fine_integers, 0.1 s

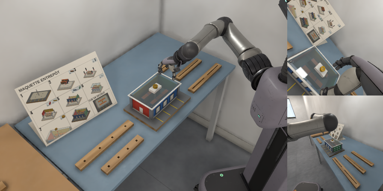R 410 -316 973, 1 0 -100, 63 -78 0, 60, tips 12 3 104, 20 76 105, 5 75 106, -8 34 55. Base. Camera 697 658 1809, -13 -71 -69, -98 18 -1
41012,-31629,97347,29611,10408,78,6031,1234,285,10431,1959,7602,10543,549,7550,10551,-837,3422,5505,0,0,0

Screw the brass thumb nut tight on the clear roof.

done
